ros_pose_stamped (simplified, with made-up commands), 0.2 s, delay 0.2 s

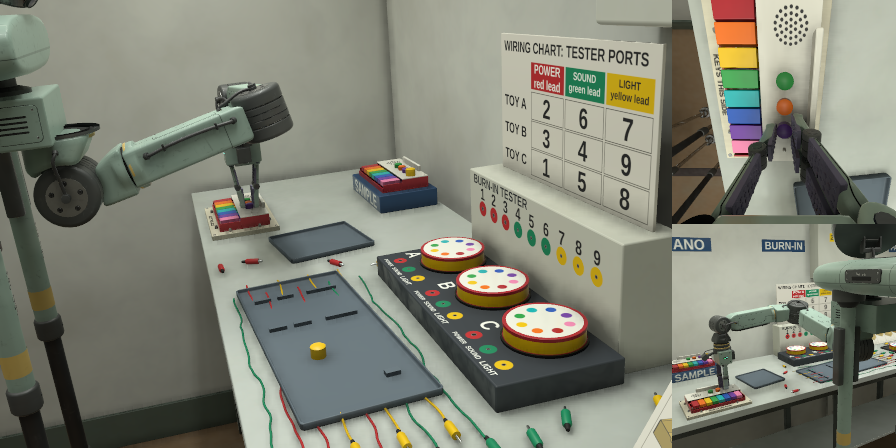R 561 376 67, 0 0 -100, 100 1 0, 18. Base. Camera 420 -1267 522, 20 93 -31, 97 -24 -9
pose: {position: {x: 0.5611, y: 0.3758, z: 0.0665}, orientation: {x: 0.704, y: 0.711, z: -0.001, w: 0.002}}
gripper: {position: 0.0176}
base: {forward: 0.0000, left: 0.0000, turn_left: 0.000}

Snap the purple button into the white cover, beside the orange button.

pose: {position: {x: 0.5614, y: 0.3759, z: 0.0622}, orientation: {x: 0.704, y: 0.711, z: -0.001, w: 0.001}}
gripper: {position: 0.0099}
